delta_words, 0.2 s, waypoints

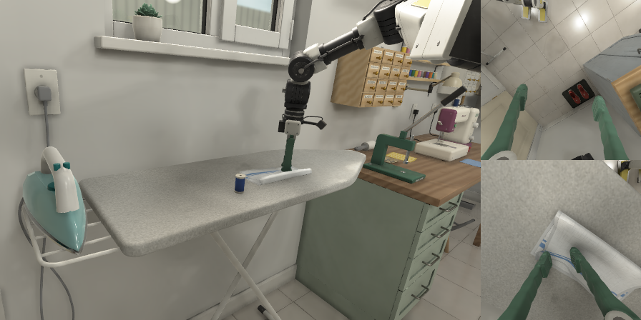R 189 326 994, 0 100 0, -14 0 -99, 36. L -118 73 -155, 0 100 0, -10 0 -100, 124. Camera 1222, 3 31 95, 100 -9 0

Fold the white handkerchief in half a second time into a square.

R right 1 down 3 away 4 tipaway 0 open 7 L away 1
